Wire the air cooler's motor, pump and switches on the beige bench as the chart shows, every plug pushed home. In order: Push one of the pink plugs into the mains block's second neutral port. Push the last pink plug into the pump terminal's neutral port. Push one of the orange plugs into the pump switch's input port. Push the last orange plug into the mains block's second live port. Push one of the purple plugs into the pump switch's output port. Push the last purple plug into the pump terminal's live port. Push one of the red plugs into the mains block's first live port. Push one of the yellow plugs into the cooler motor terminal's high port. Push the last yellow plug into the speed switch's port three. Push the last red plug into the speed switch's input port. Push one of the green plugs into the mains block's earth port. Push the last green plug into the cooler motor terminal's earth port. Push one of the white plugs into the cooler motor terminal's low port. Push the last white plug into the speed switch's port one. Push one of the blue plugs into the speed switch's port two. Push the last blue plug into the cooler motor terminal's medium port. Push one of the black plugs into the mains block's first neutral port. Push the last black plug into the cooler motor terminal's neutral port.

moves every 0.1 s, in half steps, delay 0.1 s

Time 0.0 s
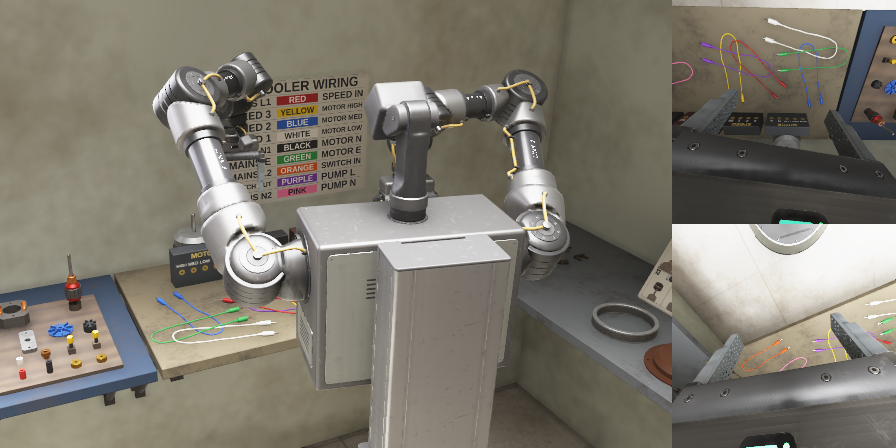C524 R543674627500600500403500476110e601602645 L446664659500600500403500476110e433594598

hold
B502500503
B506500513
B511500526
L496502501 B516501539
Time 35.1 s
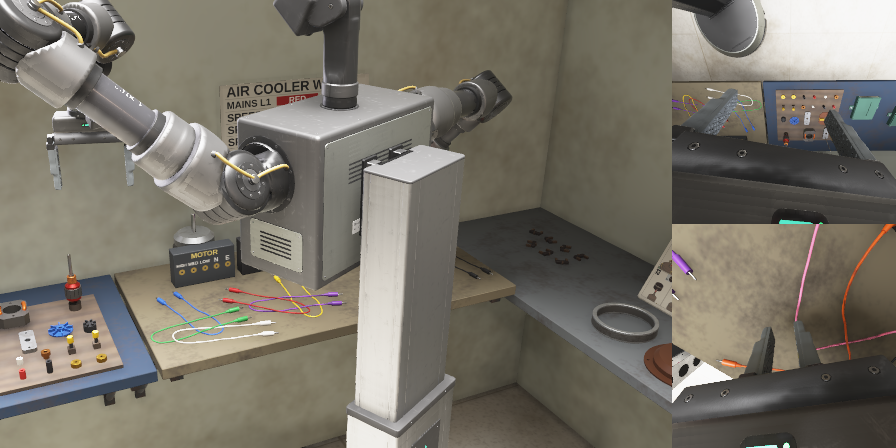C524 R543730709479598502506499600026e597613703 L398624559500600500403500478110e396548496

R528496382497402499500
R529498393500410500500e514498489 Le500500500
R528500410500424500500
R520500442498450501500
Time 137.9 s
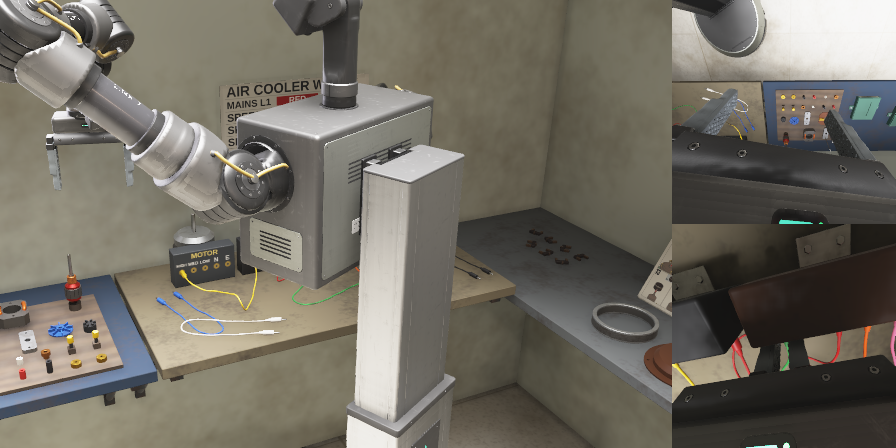C524 R484737734497600507590500545011e532627721 L397624559500600500403500478110e396548496

hold
hold
hold
R503500493500500500515
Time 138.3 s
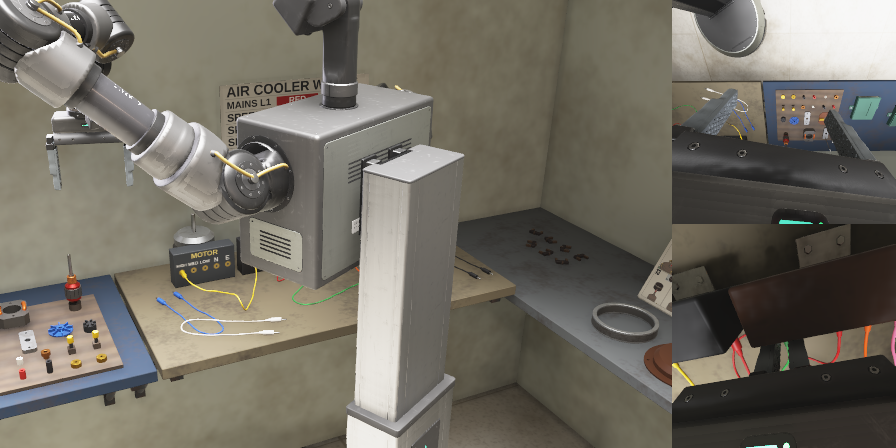C524 R484737734497600507590500544011e532627721 L397624559500600500403500478110e396548496

R503500493500500500510
hold
hold
R502494499
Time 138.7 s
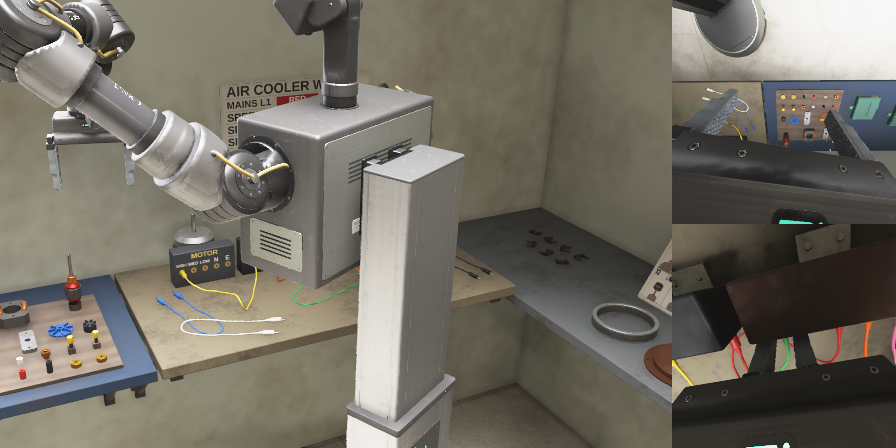C524 R485737733497600507590500544021e532627721 L398624559500600500402500478110e396548496

R502484499
R505472492
R510460482e520470506
R523462469500506500505
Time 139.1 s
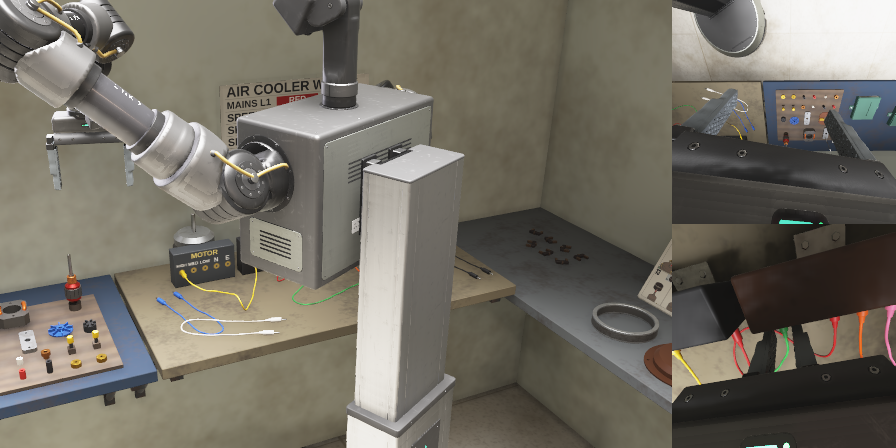C524 R486732731497600507590500544021e535623721 L398624559500600500402500478110e396548496

R540478462500516500500
R557494456503536501500
R572502456506562501500
R576500455506582501500
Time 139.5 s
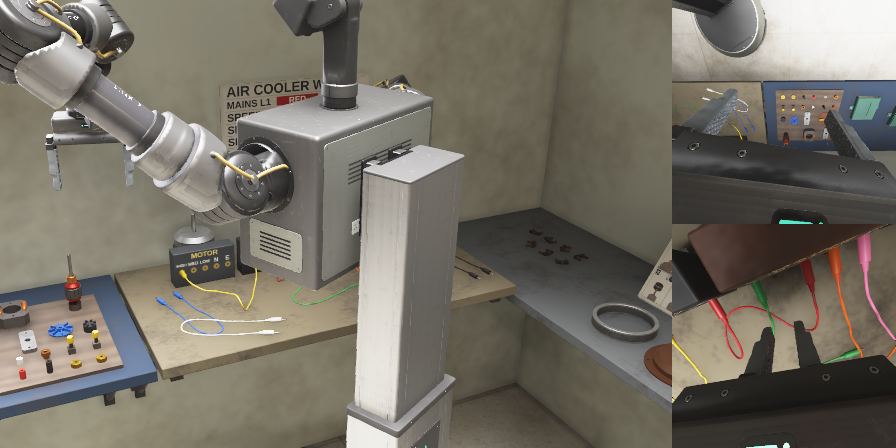C524 R497729723498599510598500520026e546622722 L398624559500600500403500478110e396548496

R579498453507592500500e542502494
R578498452508600497500
R578500452509602496500
R574502457508594495500
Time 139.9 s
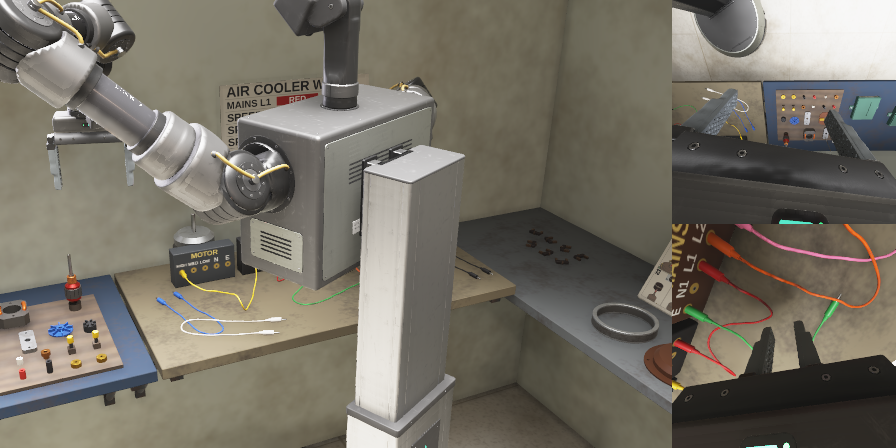C524 R513729713507599514588500453026e554623721 L398624559500600500403500478110e396548496

R566502462506584494500
R549502473504564495500
R530500483502540496500
R513500491501518497500
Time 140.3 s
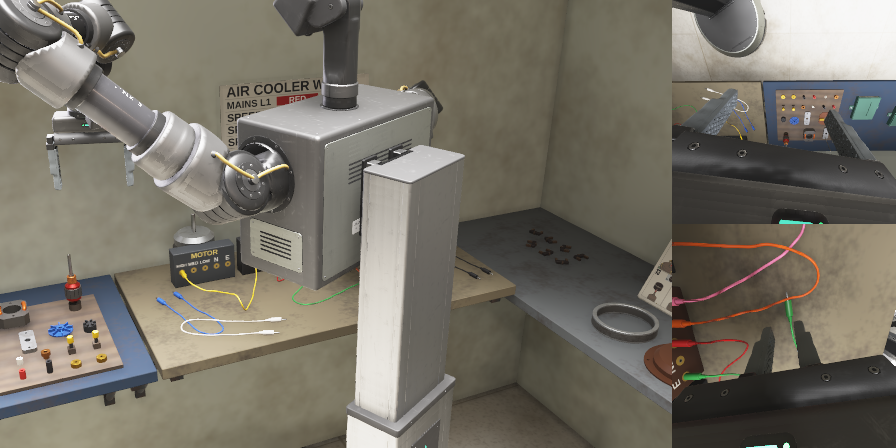C524 R524729708516598512557501418026e557625720 L398624559500600500403500478110e396548496

hold
hold
hold
hold
R504514502
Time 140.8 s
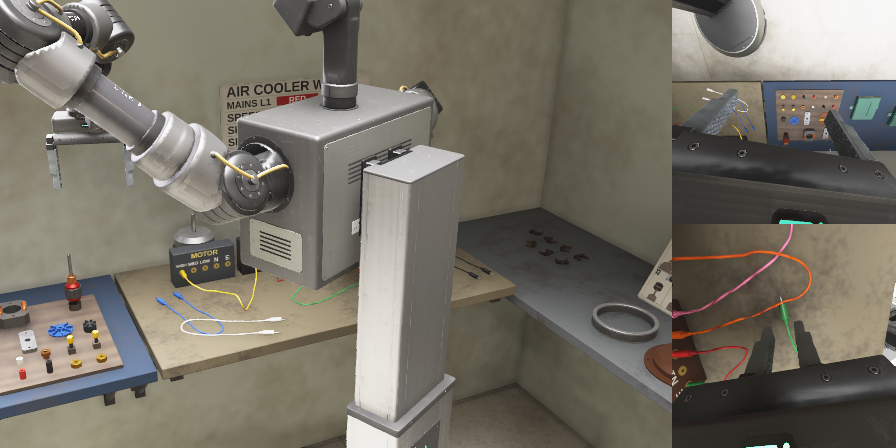C524 R524729707517598512555500417026e556625720 L398624559500600500403500478110e396548496

R507528503e497508499
R510548505e494516499
R512564507
R509566506
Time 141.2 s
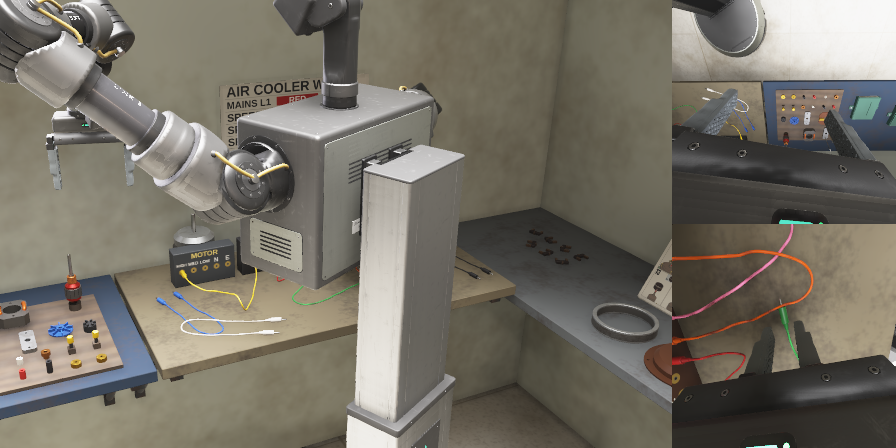C524 R526737708518598512555500417026e555629719 L398624559500600500403500478110e396548496

R504554502
R500534500
R498516497500500500482
R499504498
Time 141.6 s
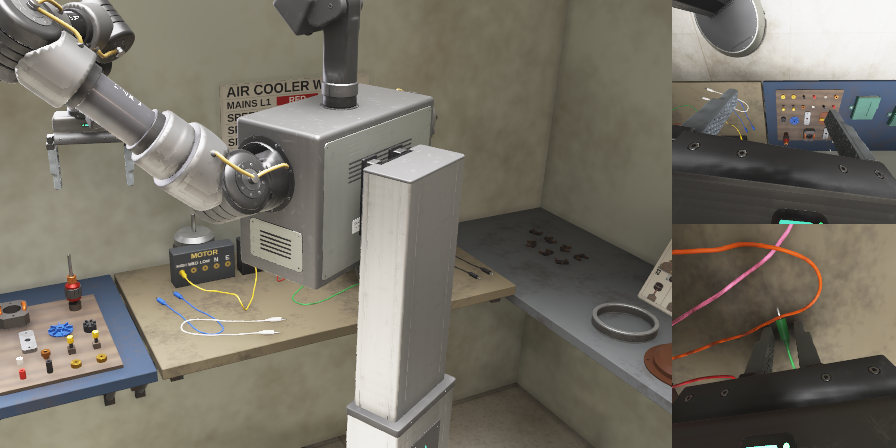C524 R527747709518598512555500417026e553634719 L398624559500600500403500478110e396548496

hold
hold
R499500498
R492500495498500501496
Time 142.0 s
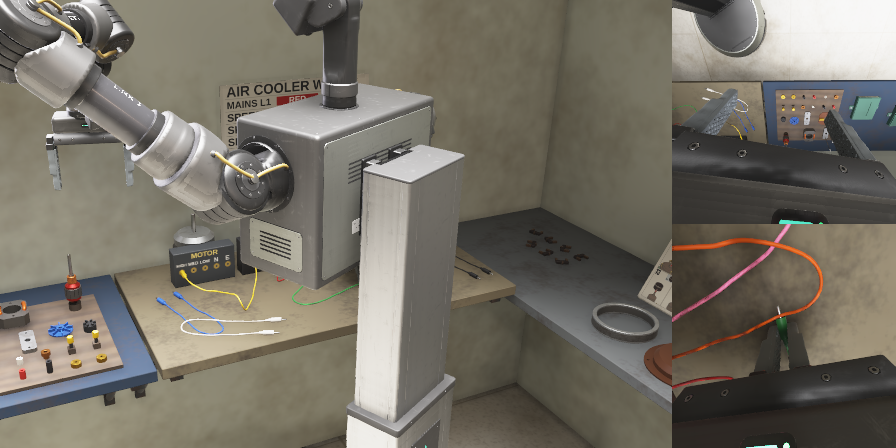C524 R527747709518598512555500417011e553634719 L398624559500600500403500478110e396548496

R483498489
R480496487500500500500
R480494487
R485488491
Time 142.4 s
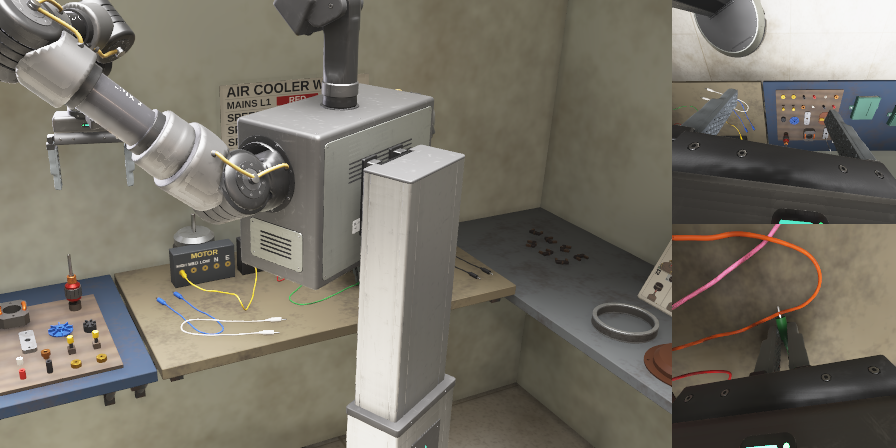C524 R524747706517598511555500417011e550634719 L398624559500600500403500478110e396548496

R493476497
R491452501500498500500
R480432499500494500500e492460510
R449432495501480497500
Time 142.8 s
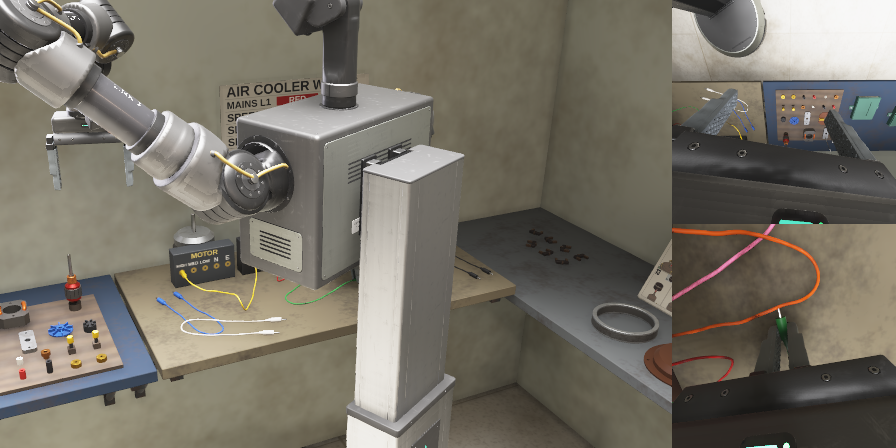C524 R521739706517598511556500417011e550629720 L398624559500600500403500478110e396548496

R415446491504464495500
R384466487507448493500
R369486485507436493500
R364498481507430493500e350502478
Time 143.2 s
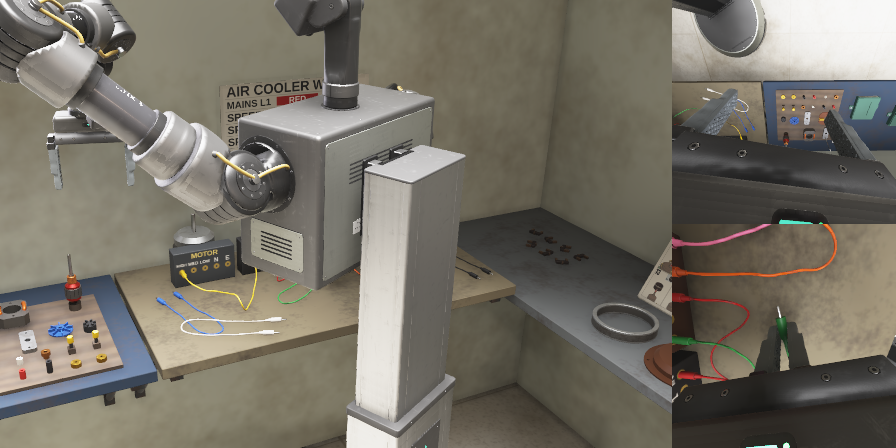C524 R503730703516597519578500437011e527628720 L398624559500600500403500478110e396548496

R367500479511428495500e351490468
R367500482512426497500e365488461
R366500484511426498500
R363502487510428501500
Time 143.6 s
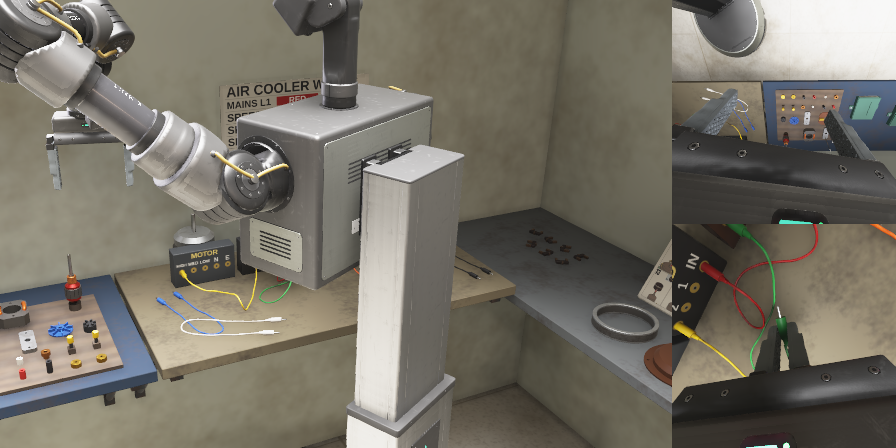C524 R475730699506595532599499484011e500627712 L398624559500600500402500478110e396548496

R363506487511428502500
R376512490509436503500
R396516491508444505500
R433512496505462504500
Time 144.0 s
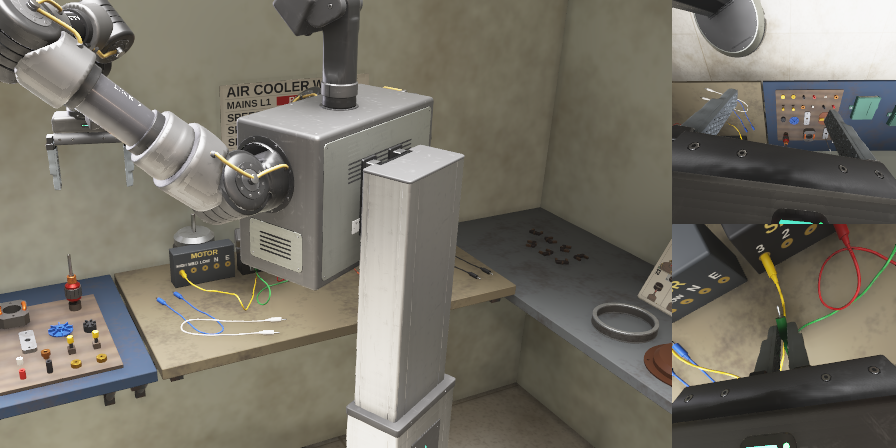C524 R448732696489592537595499532011e488628705 L398624559500600500402500478110e396548496

R467508497502480503500
R490504499
R498502501
hold
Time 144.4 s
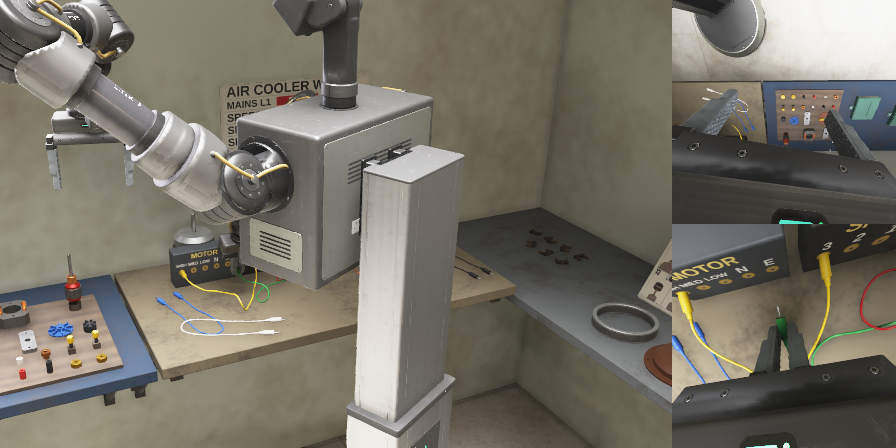C524 R441733695482591537590500544011e487629704 L398624559500600500402500478110e396548496

R500500500500500500500
hold
R499502503497500499500
R500506507492500495500
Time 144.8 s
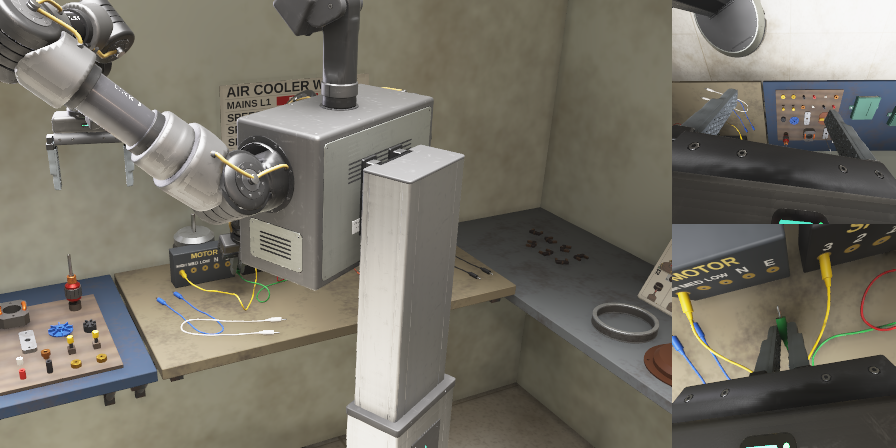C524 R441733696482591536590500545011e487629704 L398624559500600500403500478110e396548496

R497510514486500493500
R493512522480500491500
R489512526477500491500
R485512529481500493500
